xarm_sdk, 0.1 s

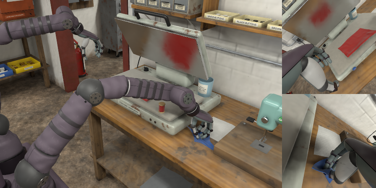R 715 -452 771, -1 -2 -100, 91 -42 0, 0, tips -3 29 136, 18 27 132, 3 41 138, -13 44 137, -28 45 121. L 582 154 1018, 1 -1 -100, -98 20 -1, 56, tips 15 -6 139, 21 -77 140, 4 -77 140, -13 -78 136, -27 -81 121. Camera -120 -931 1498, 61 62 -49, 71 -70 0
right.set_servo_cartesian([715.0, -452.1, 771.2, -179.8, 1.4, 64.9])
right.set_gripper_position(0)
right.move_thumb(-3.4, 28.8, 135.9)
right.move_index(18.3, 26.8, 132.4)
right.move_middle(3.3, 40.8, 137.9)
right.move_ring(-12.8, 44.4, 136.5)
right.move_little(-27.5, 44.9, 121.0)
left.set_servo_cartesian([581.8, 153.5, 1018.0, -179.5, -0.2, -101.3])
left.set_gripper_position(416)
left.move_thumb(14.9, -6.3, 139.4)
left.move_index(21.1, -77.1, 140.4)
left.move_middle(4.1, -77.2, 140.3)
left.move_ring(-12.5, -78.1, 136.0)
left.move_little(-27.5, -80.8, 121.0)

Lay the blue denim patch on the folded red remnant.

right.set_servo_cartesian([717.6, -439.9, 761.2, -179.4, -0.3, 65.3])
right.move_thumb(12.6, 43.8, 133.9)
right.move_index(20.3, 37.8, 136.4)
right.move_middle(4.4, 42.8, 137.9)
right.move_ring(-12.8, 48.4, 135.5)
right.move_little(-28.5, 52.9, 122.0)
left.set_servo_cartesian([582.6, 153.7, 1017.4, -179.6, -0.2, -101.3])
left.set_gripper_position(417)
left.move_thumb(14.9, -6.0, 139.3)
left.move_middle(4.2, -77.4, 140.2)
left.move_ring(-12.5, -77.4, 135.9)
left.move_little(-27.5, -80.9, 121.0)
